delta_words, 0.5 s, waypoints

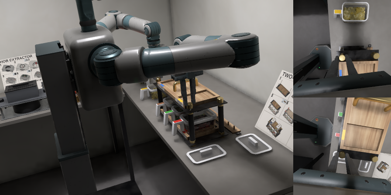R 114 596 1301, 1 100 1, 94 -1 33, 27. L -13 597 1680, 0 100 0, 90 0 43, 27. Base. Camera 820, -5 39 92, 99 12 0

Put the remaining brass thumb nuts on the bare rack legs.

R left 1 down 11 tipaway 0 close 26 L down 10 tipaway 0 close 26 B501500500
